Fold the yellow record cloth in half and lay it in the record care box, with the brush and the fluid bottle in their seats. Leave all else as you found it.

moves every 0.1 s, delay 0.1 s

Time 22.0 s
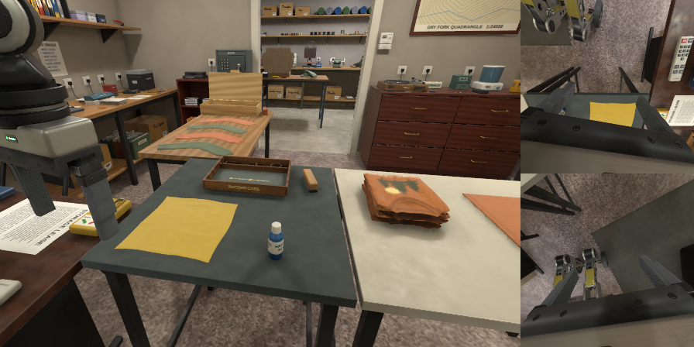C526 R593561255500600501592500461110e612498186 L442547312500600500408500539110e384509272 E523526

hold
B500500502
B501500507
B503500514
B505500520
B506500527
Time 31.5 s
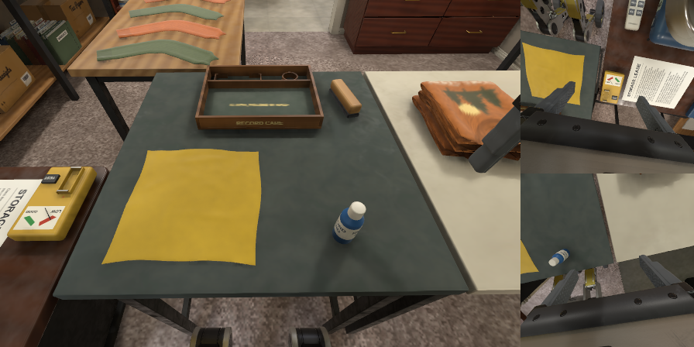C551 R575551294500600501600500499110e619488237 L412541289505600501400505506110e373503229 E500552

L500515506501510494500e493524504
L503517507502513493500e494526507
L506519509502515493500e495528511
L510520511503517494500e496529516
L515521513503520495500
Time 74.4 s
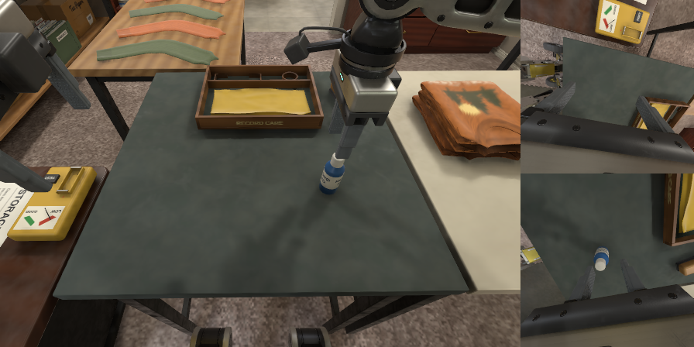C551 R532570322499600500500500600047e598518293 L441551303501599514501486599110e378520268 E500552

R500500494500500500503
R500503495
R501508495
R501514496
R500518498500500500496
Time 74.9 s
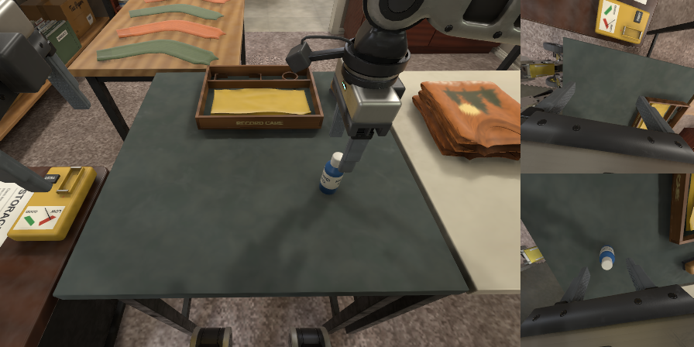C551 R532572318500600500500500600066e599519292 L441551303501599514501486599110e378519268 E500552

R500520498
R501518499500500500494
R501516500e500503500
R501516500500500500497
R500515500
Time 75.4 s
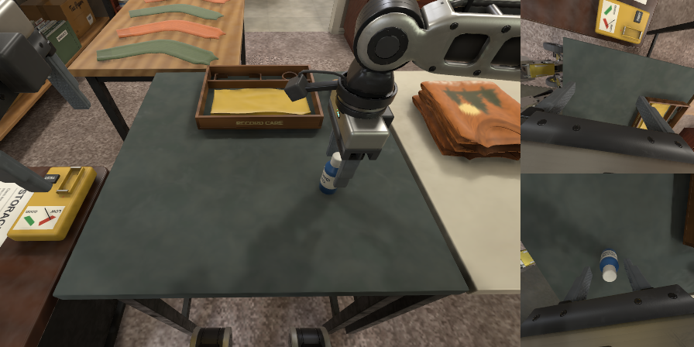C551 R532582317500600500500500600058e600522292 L441551303501599514501486599110e378519268 E500552

R499513500
R499512501
R500511501
R501508500
R500503500500500500503
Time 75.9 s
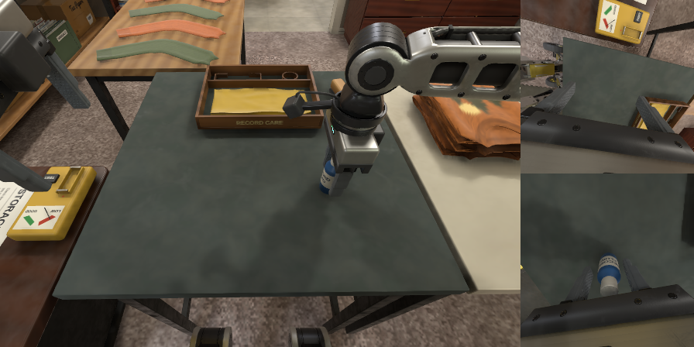C551 R532589318500600500500500600055e599526293 L441551303501599514501486599110e378519268 E500552

hold
R500500500500500500485
hold
hold
hold
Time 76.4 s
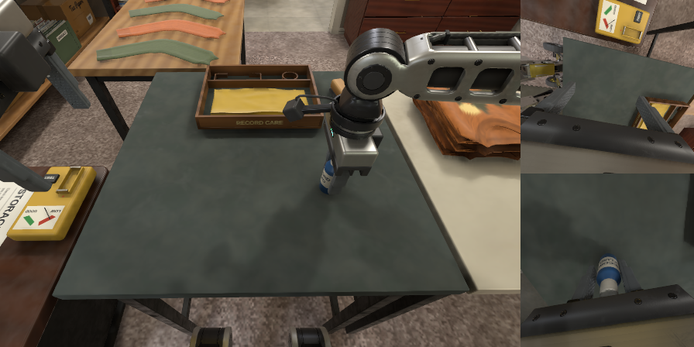C551 R532590318500600500500500600040e599526293 L441551303501599514501486599110e378519268 E500552

R500499500500500500460
hold
hold
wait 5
R500498500
R499496500
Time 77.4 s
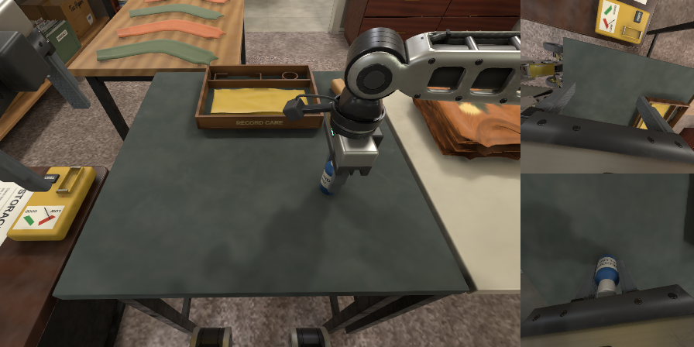C551 R532590318500600500500500600033e599526293 L441551303501599514501486599110e378519268 E500552

R500494500
R500492501
R500491502
R500492503
R500495502
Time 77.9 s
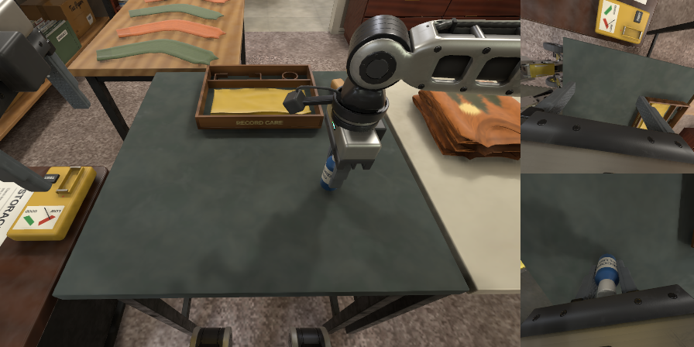C551 R532586318500600500500500600033e599524293 L441551303501599514501486599110e378519268 E500552

hold
hold
hold
R500498502500503500500
R500495505500507500500
R501493506500509500500
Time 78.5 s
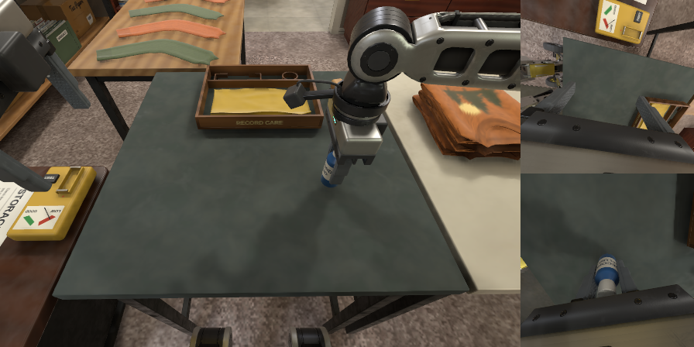C551 R532585319500600500502500600033e599524293 L441551303501599514501486599110e378519268 E500552

R501494506500510500500
R501494507500511500500
R500494509500511500500
R500493510500512500500
R501492510500512500500
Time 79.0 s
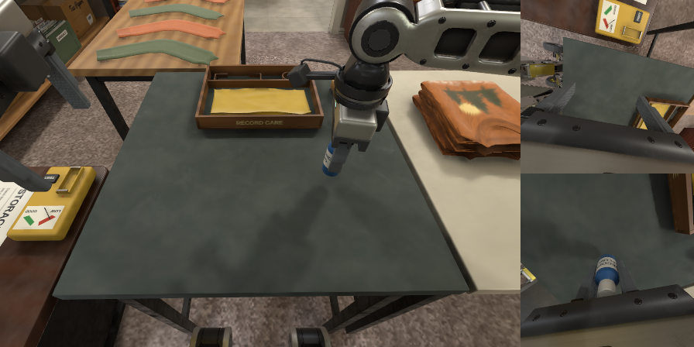C551 R533581323499600500521501598033e598523293 L441551303501599514501486599110e378519268 E500552

R502492510501513500500
R502493511501514500500
R501493512500514500500e495495503
R500494513500514500500e493493504
R500495514500514500500
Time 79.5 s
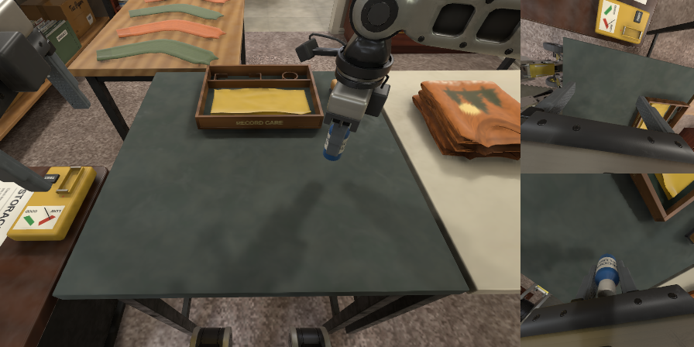C551 R533578329499600500546500589033e597521294 L441551303501599514501486599110e378519268 E500552

R500495515500515500500
R501496515500515500500
R501497515500515500500
R501498516500515500500
R501498517501515500500
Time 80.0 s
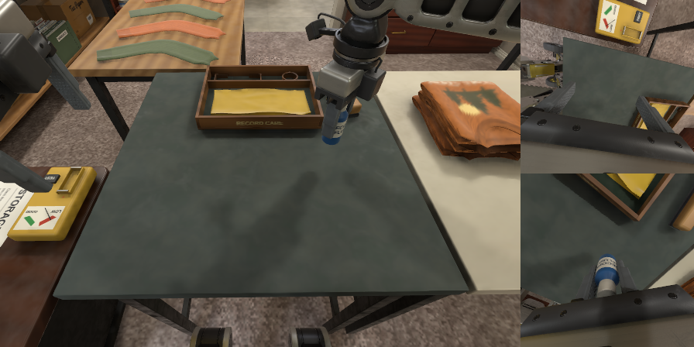C551 R534575337500600500569500572033e593520296 L441551303501599514501486599110e378520268 E500552

R500498518501516500500
R499498518500515500500
R499498518500514500500
R501497519500515500500
R501497519500515500500
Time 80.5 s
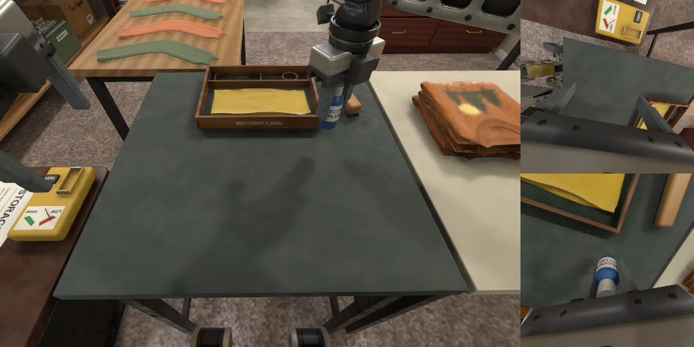C551 R534574347500600500587500549033e588520299 L441551303501599514501486599110e378519268 E500552

R501498518501513500500
R501499518501513500500
R502499518500513500500e487498505
R502499517500512500500e487495504
R501498516501511500500e487498505
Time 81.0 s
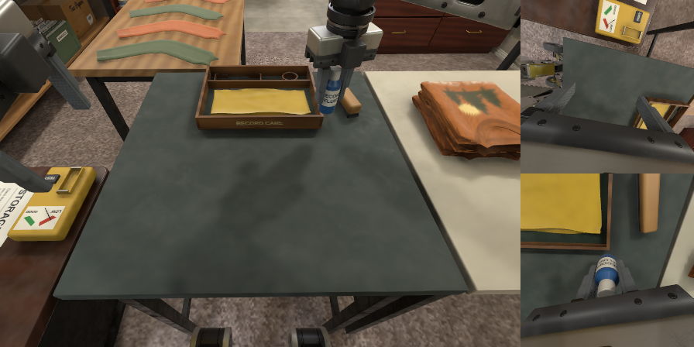C551 R534574357500600500597500524033e581520302 L441551303501599514501486599110e378520268 E500552

R501498516501510500500
R501499515500510500500
R500500514500509500500
R499500512500508500500
R500500507
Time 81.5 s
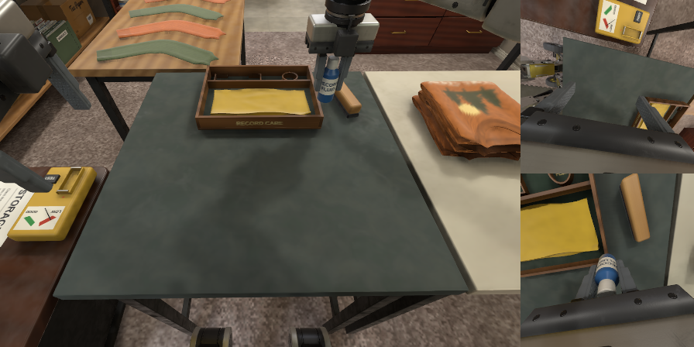C551 R535573366500600500600500505033e573520305 L441551303501599514501486599110e378520268 E500552

hold
R500500500
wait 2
R501500500500501500500
B500500501
L499500499 B500500503
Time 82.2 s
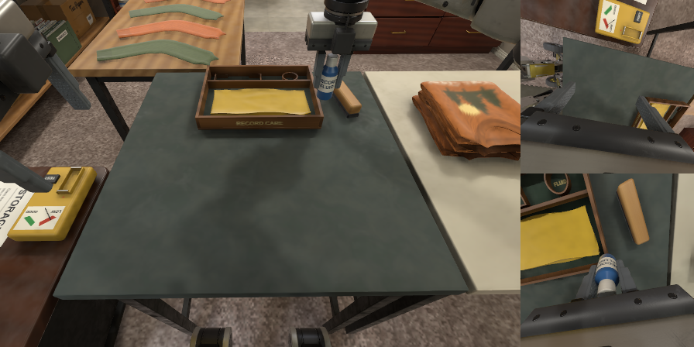C551 R535573368500600500600500500033e571520305 L441551303501599514501486599110e378520268 E500552

R501499499 B500500504
R502499499 L499500499500499500500 B500500504
R504500499 L499500499 B500500505
R505500499500501500500 B500500506
R505500499 L499500499 B500500507
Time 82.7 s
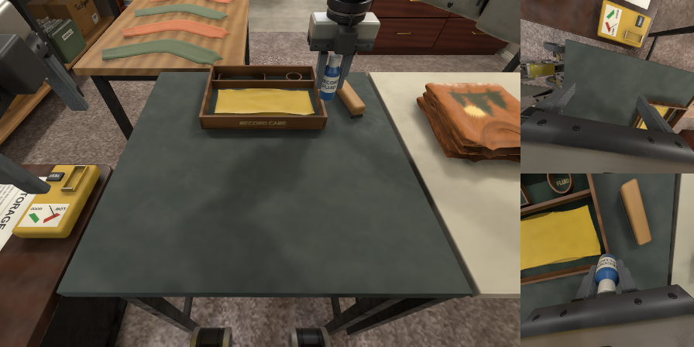C551 R536573367500600500600500500033e572520305 L440551302501599514500486599110e378520268 E500552

R506499499500501500500 L499500499 B500500508
R507499498500502500500 L499500499 B500500509
R508500497 L499500499500499500500 B500500509
R509500497500502500500 L499500499 B500500510
R510500497500502500500 L499500499 B500500512
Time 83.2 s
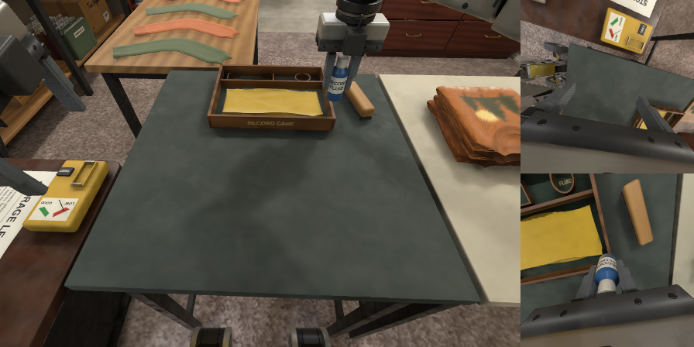C551 R540573366500600501600500497033e576520304 L440551302501599514499486599110e378520267 E500552

R510500497500502500500 L498500499 B500500513
R511500497500502500500 B500500513
R513500497500503500500 L499500500 B500500513
R513499496500503500500 L499500500 B500500514
R513499495500502500500e511495496 L499500499500499500500 B500500516
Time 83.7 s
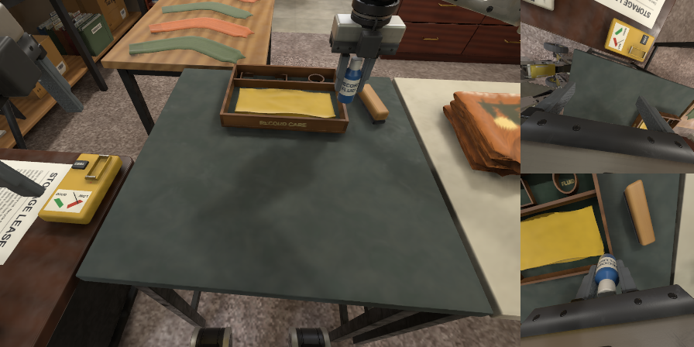C551 R546573364500600501600500492033e582520302 L439551302501599514499486599110e377520267 E500552

R514500495500502500500 L499500499 B500500516
R515500495500503500500 L499500499 B500500517
R516500494499504500500 L499499499 B500500518
R516499494500504500500 B500500518
R517499493500503500500 L499500499 B500500518
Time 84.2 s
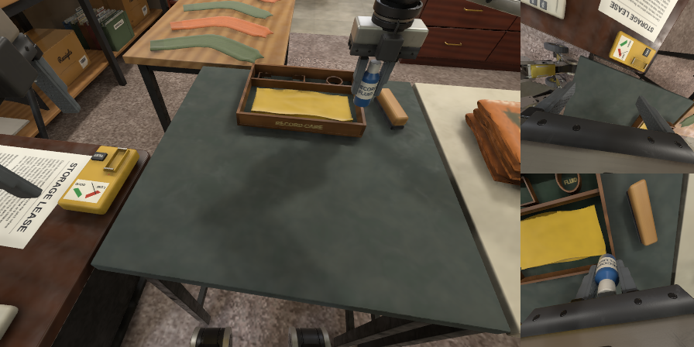C551 R554573362500600500599500487033e589519299 L439551301500599514498486599110e377520265 E500552

R518500492500503500500 L500500499500499500500 B500500519
R518500492500504500500 L499500500 B500500520
R518500492500504500500 L499500500 B500500521
R519499492500504500500 L499500499 B500500521
R519499491500504500500 B500500521
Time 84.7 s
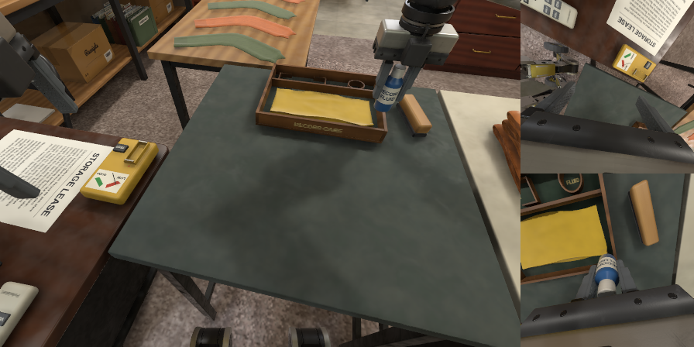C551 R565573357500600501598500479033e598520293 L438551301500599514497486599110e377520266 E500552

R520500490499504500500 B500500522
R520500489499504500500 L499500500 B500500523
R520500489500504500500 B500500523
R520500488500505500500 B500500523
R521500487500505500500e515498485 L500500499 B500500523
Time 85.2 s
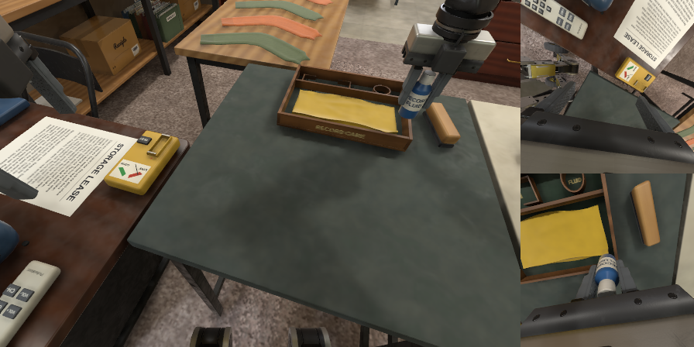C551 R576573351500600501596500472033e607520286 L438551301500599514497486599110e377520265 E500552

R521500487500504500500e514497485 L500501499500499500500 B500500524
R521499487500504500500 B500500524
R520499487500505500500 L499500500 B500500524
R520500485500505500500 B500500524
R521500485499505499500 B500500524
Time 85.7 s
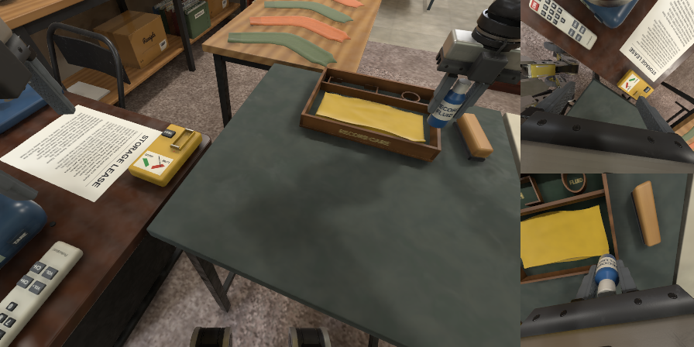C551 R587573344500600501593501463033e614520277 L438551300500599514496486599110e377520265 E500552

R521500485499505499500 B500500525
R520500484500505500500 B500500525
R520499484500505500500 B500500525
R520499484500505500500 B500500524
R519500483500505500500 B500500524
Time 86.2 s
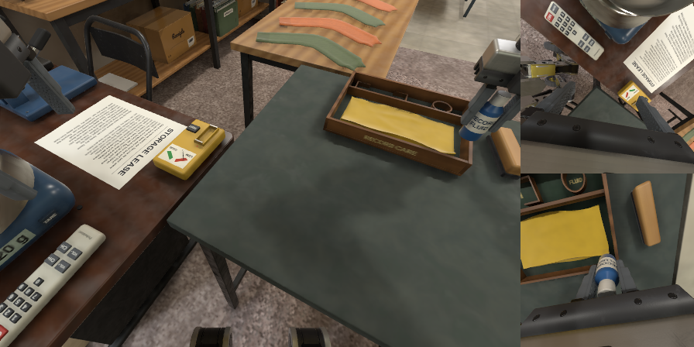C551 R599573335500600500589500454033e621521267 L438551300500599514496486599110e376520265 E500552

R519500482500505500500 B500500524
R518500482500505500500 B500500525
R518500482500505500500 B500500525
R518499482500504500500 B500500524
R518499482500504500500 B500500523
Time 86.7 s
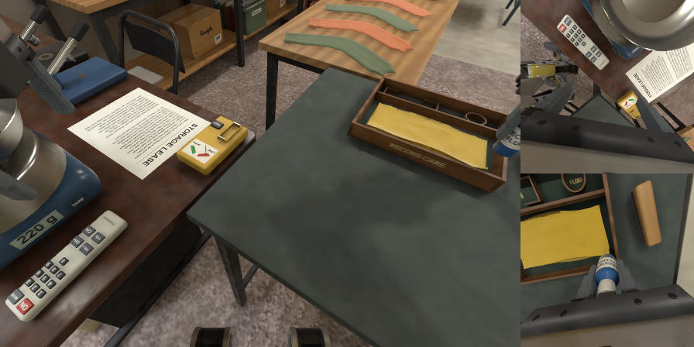C551 R609573325500600501584500446033e626523255 L438551300500599514496486599110e377520265 E500552

R517500481500505500500 B500500523
R516500481499505500500 B500500523
R515500481499505500500 B500500523
R515500481500505500500 B500500523
R515500481500504500500 L501500500 B500500522
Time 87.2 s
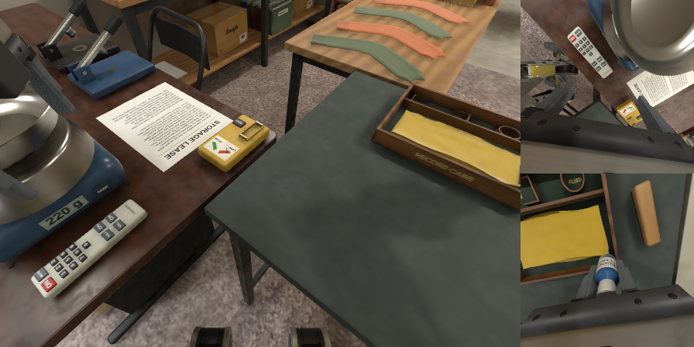C551 R618573314500600500579500438033e629525244 L438551300500599514496486599110e376520265 E500552

R515500481500504500500 B500500522
R514500481500504500500 L501500501 B500500521
R513500481500505500500 L500500501500501500500 B500500521
R512500482500505500500 B500500520
R512499482500504500500 L501500500 B500500520
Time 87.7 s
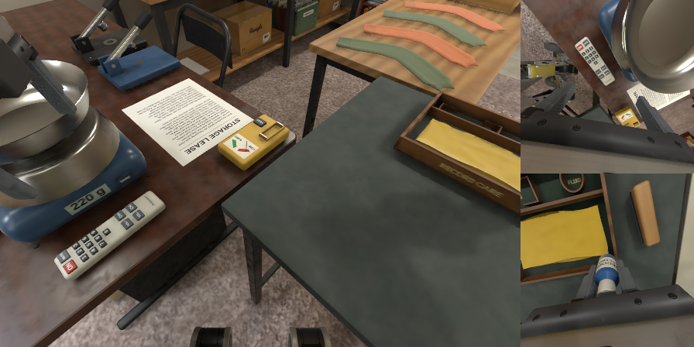C551 R626573304500600501573500432033e630527232 L438551301500599514497486599110e377520265 E500552

R512499482500504500500 B500500519
R511500482499504500500 L501500501 B500500518
R510500482499504500500e498505484 L501500501 B500500518
R509500483500503500500e497509484 B500500517
R508500484500503500500e498506486 B500500516
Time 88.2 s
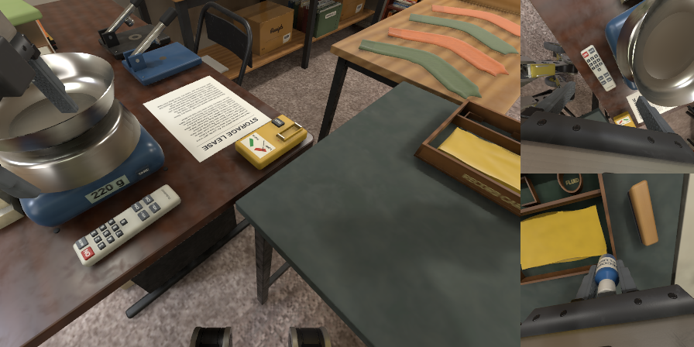C551 R632573294500600500568500426033e629528223 L438551301500599514497486599110e377520266 E500552

R508500484500504500500e497504484 L501500501500501500500 B500500516
R508500484500504500500 B500500515
R508500486500503500500 L501500501 B500500514
R507500486500503500500 B500500514
R506499487500503500500 L501500501 B500500513
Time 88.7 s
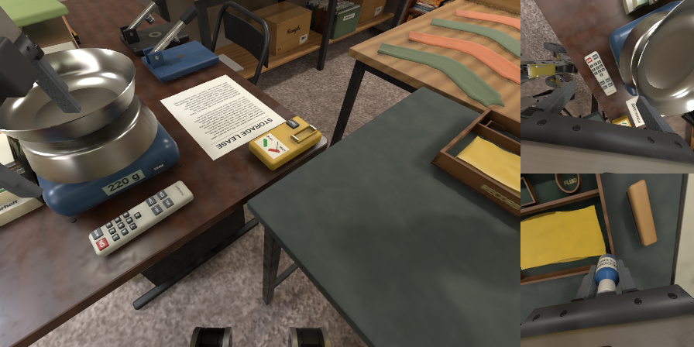C551 R636573285500600500563500422033e627532215 L439551301501599514498486599110e377520266 E500552

R506499487500502500500 B500500512
R506500487500502500500 L501500501 B500500511
R505500488500502500500 L502500501500501500500 B500500510
R504500489499503500500 B500500509
R504500490 L501500501 B500500508
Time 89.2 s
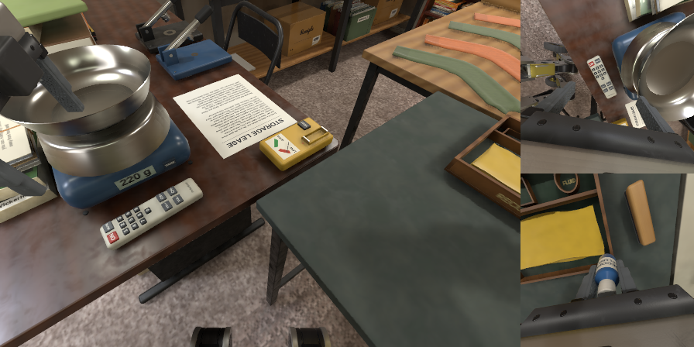C551 R639573278500600501559500419033e625533209 L440551302501599514499486599110e377520267 E500552

R504500491500502500500 L501500501 B500500507
R503500492 B500500506
R503500493500501500500 L501500501 B500500506
R502500494500501500500 L501500501500501500500 B500500505
R502500495500502500500 L501500501 B500500504
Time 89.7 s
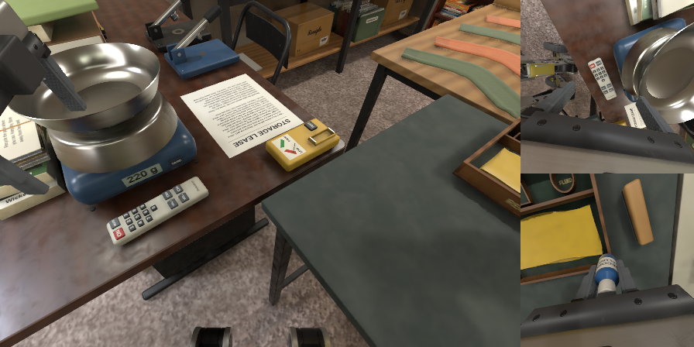C551 R641573274500600500557500418033e624533205 L440551302501599514499486599110e378520267 E500552

R502499495
R502499496 L502500501 B500500501
R501500497
L501500501500501500500
R500500499
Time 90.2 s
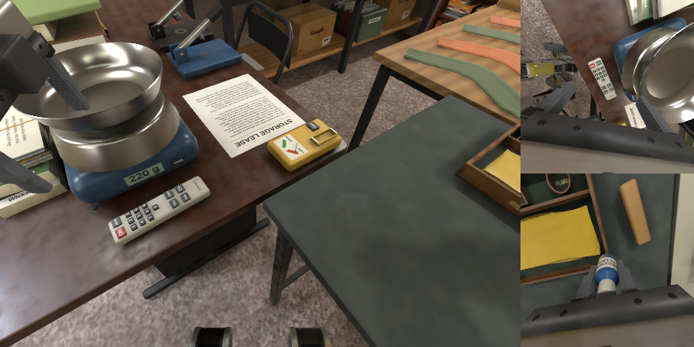C551 R642573271500600500555500417033e623534204 L441551303501599514500486599110e378520268 E500552

hold
R500499500500501500500
R500499500e500504501
hold
hold
hold
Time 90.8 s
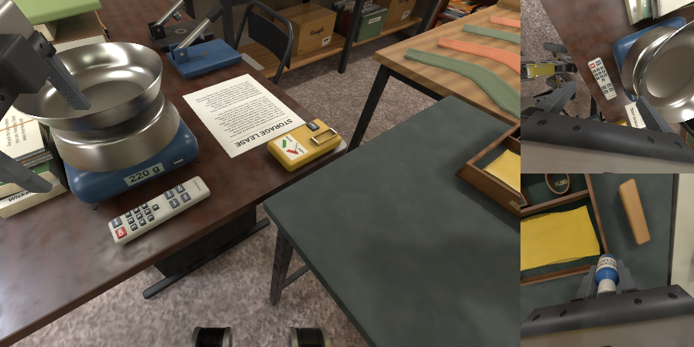C551 R642573271500600500555500416033e623535204 L441551303501599514501486599110e378520268 E500552

E489498
E465493
E433486
E401479
E377474
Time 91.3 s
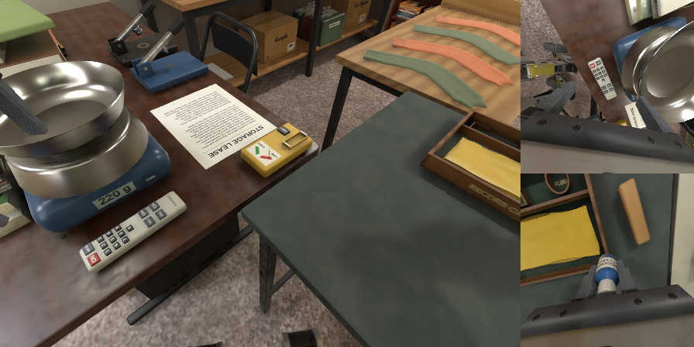C549 R632574295500600500569500427033e626536226 L429552291499599514483486598110e373521245 E490549

E364471
E365471
E379474
E406480
E441487
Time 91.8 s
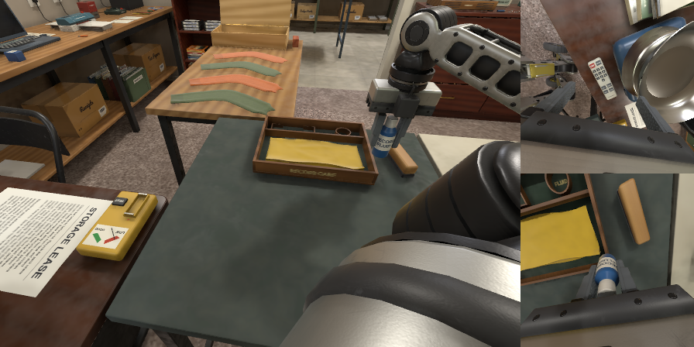C540 R559577364500600500599500489033e599539307 L406555229490599509424486564110e393524158 E450541

hold
hold
hold
hold
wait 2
R498500506e498493504
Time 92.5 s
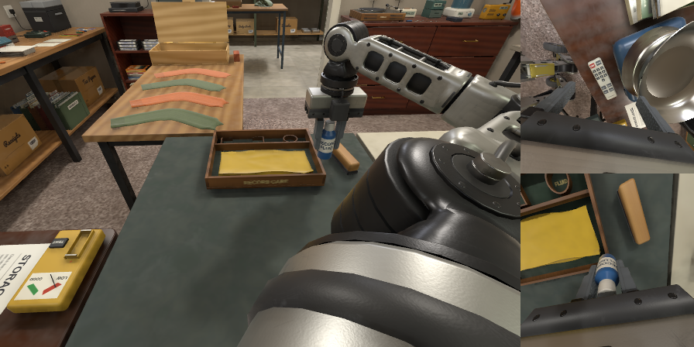C539 R538578371500600500600500504033e586539320 L407556215489599508415486552110e405524143 E441539

R495500512e495490508
R494500515e493492510
R494501516
R493501518
R491500519
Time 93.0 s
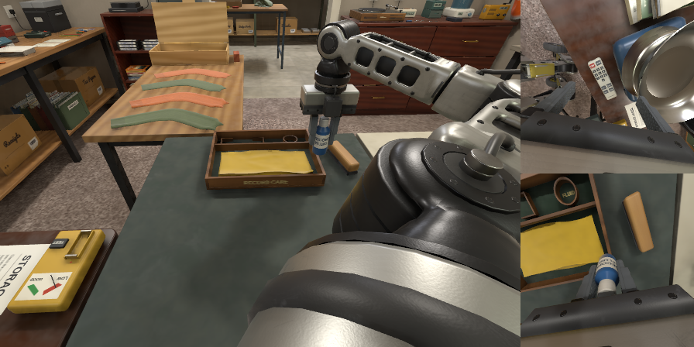C539 R535578377500600500600500504033e583536325 L407556215489599508415486552110e405525143 E441539

R491500519
R492501520
R492502521
R492503522
R492503521
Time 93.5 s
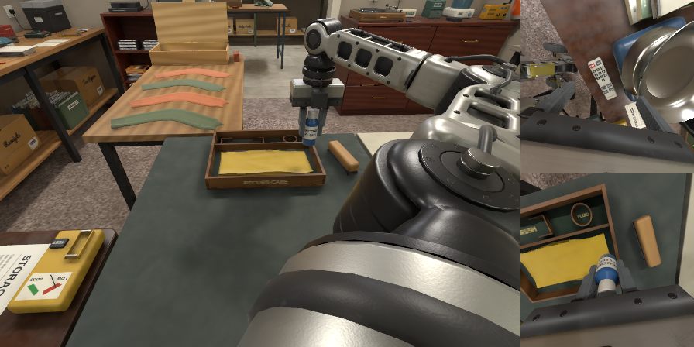C539 R531579388500600500600500504033e575534333 L407556215489599508415486552110e405524143 E441539

R492502520
R492502520
R492503519
R492505518
R493506517
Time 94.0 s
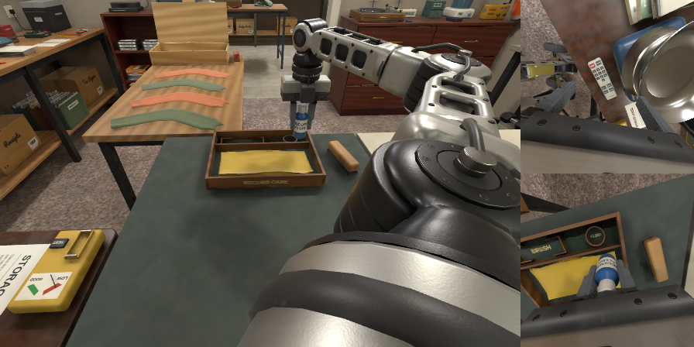C539 R526580399500600500600500504033e566532340 L407556215489599508415486552110e405524143 E441539

R494507515
R494507514
R495507513
R496506511
R498503507
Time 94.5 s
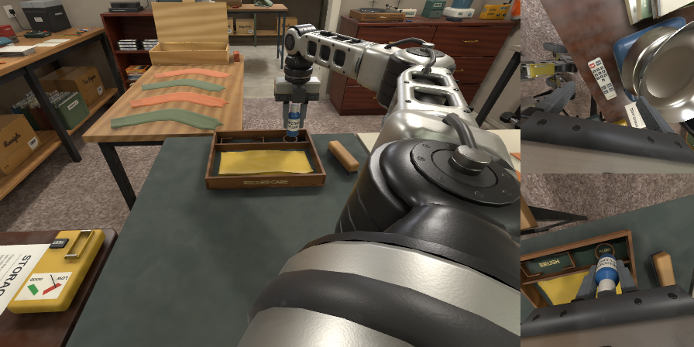C539 R523584408500600500600500504033e557531344 L407556215489599508415486552110e405524143 E441539

hold
R500500500501500500500
hold
hold
hold
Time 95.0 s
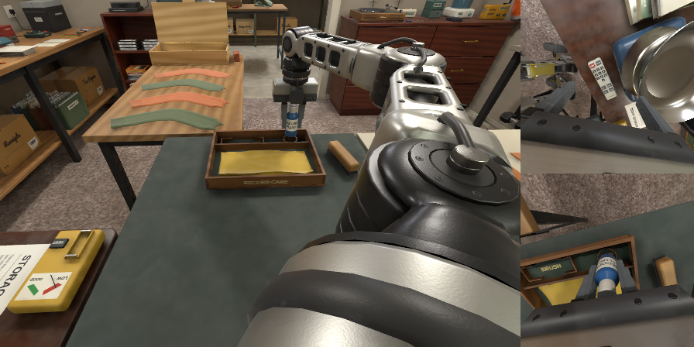C539 R522585410500600501600500504033e555531345 L407556215489599508415486552110e405524143 E441539

R500501501
R500503502
R500504502
R500504502
R499504501
R499504500
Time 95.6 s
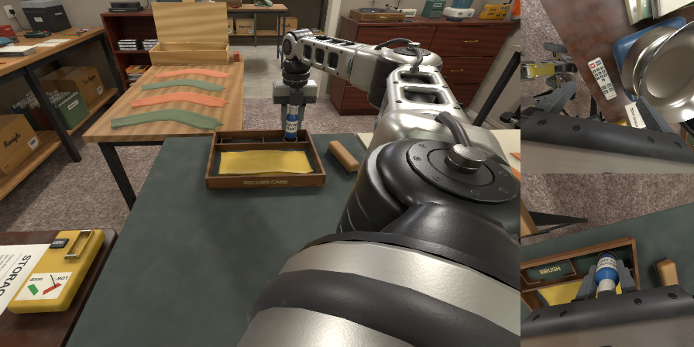C539 R522587410500600501600500504033e554531346 L407556215489599508415486552110e405524143 E441539

R500504500
R501504500
R500504500
R500504500
R500504500
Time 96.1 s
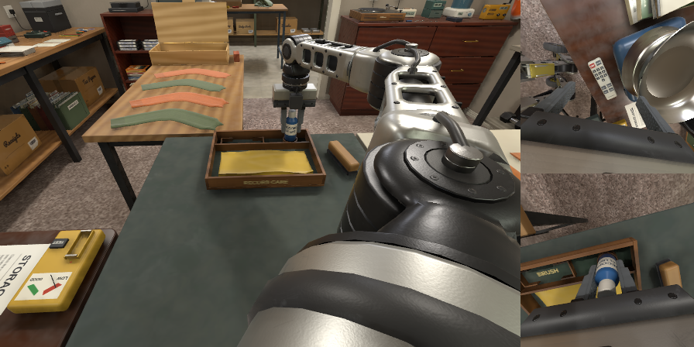C539 R522590410500600501600500504033e554531346 L407556215489599508415486552110e405525143 E441539

R501505501
R500504501
R500504501
R500505501
R500505501500500500500
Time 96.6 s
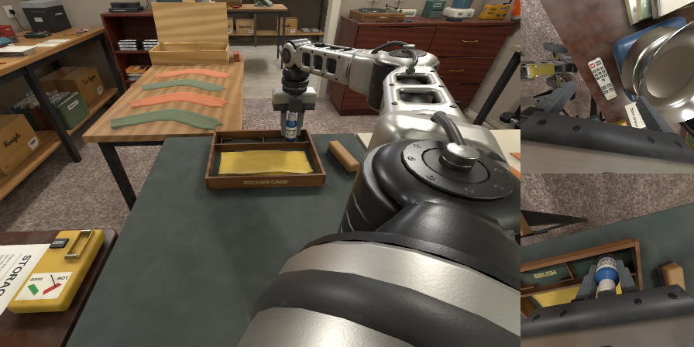C539 R522592410500600500600500504033e554532346 L407556215489599508415486552110e405525143 E441539

R500504501
R500504500
R500500500500500500500
hold
hold
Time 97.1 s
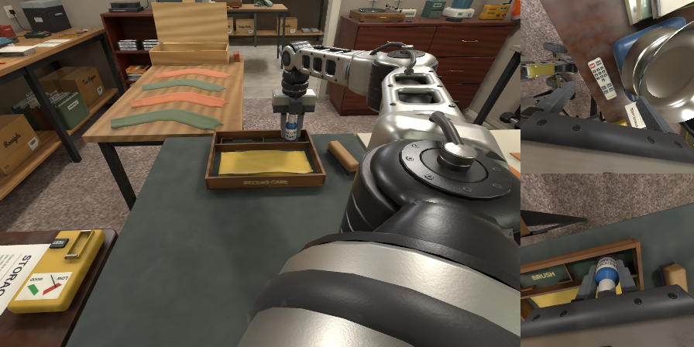C539 R522593410500600500600500504033e554532346 L407556215489599508415486552110e405524143 E441539

hold
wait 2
R500500500500500500514
R500500500500500500507
hold
hold
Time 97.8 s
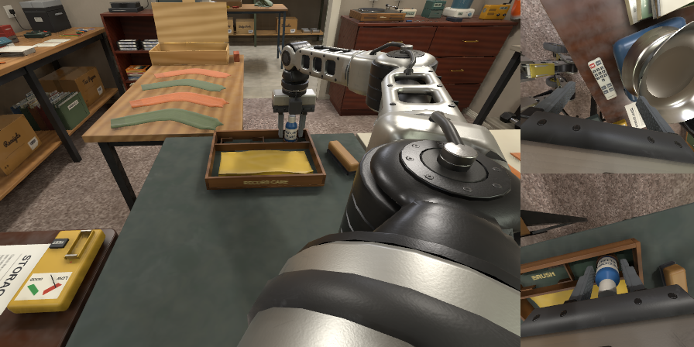C539 R522593410500600500600500504042e553532346 L407556215489599508415486552110e405525143 E441539

R500500500500500500510
hold
hold
R500496500
R500489500
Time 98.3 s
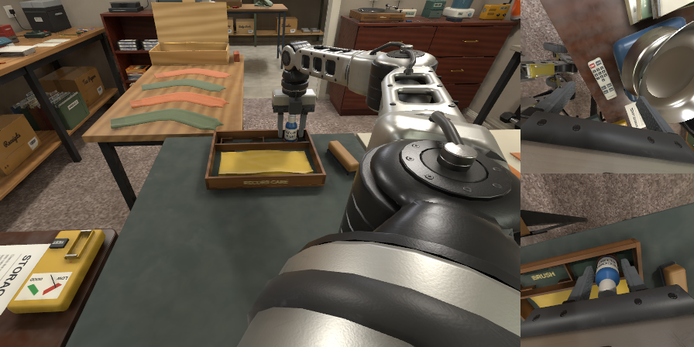C539 R522593410500600500600500504050e553532346 L407556215489599508415486552110e405524143 E441539

R500484500
R500482500500500500503
R499481500
R499481500
R499480501
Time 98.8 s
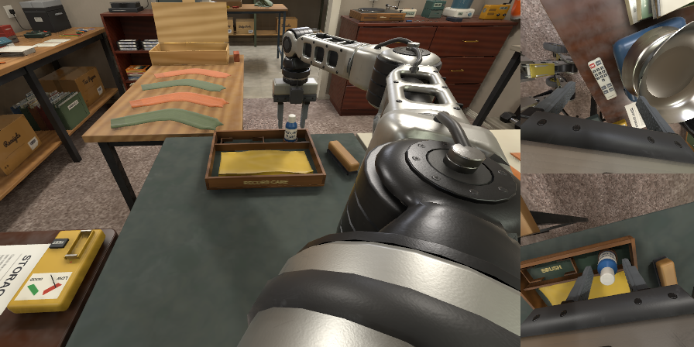C539 R522585410500600500600500504053e554531346 L407556215489599508415486552110e405524143 E441539

R500480501
R500482500
R500485499500500500505
R500490499
R500496500
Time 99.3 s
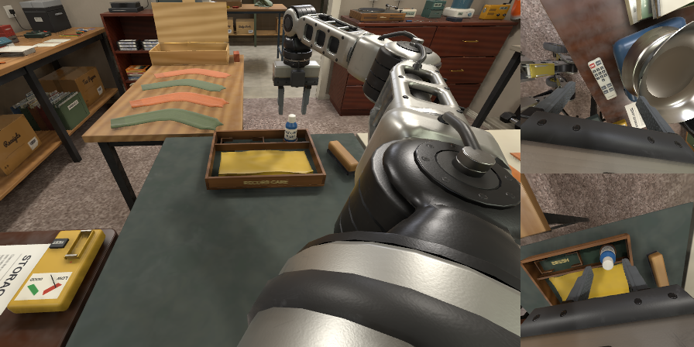C539 R522575410500600500600500504053e553529346 L407556215489599508415486552110e405524143 E441539

R499499500500500500497
hold
R500500500
hold
hold
R507500496500499500500
